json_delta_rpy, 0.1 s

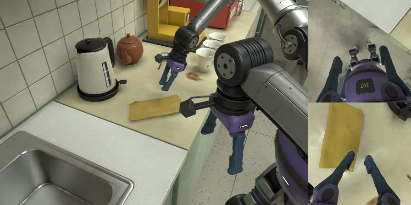R 391 -521 65, 37 -4 -93, -9 -100 1, 28. L 443 -40 224, 0 0 -100, 0 -100 0, 100. Camera 687 244 623, -25 -74 -62, -95 31 0

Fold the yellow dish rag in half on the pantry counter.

{"right": {"position": {"x": -12.1, "y": 3.7, "z": -4.5}, "rotation": {"roll": -0.3, "pitch": 0.2, "yaw": 0.7}}}
